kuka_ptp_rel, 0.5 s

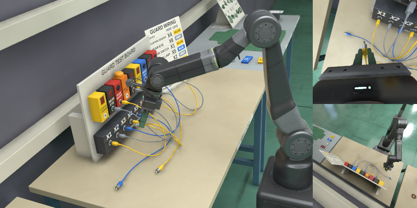R joints -22 24 80 1 54 -2, 592 153 206, 33 16 -93, 41 -91 0, 15. Torso joints 380. Base. Camera -36 1201 914, 42 -78 -46, -90 -42 -10

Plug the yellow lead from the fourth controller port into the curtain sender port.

PTP_REL {A1 1.68, A2 9.05, A3 -15.31, A4 -7.62, A5 6.94, A6 20.04}
GRIP(0.3)
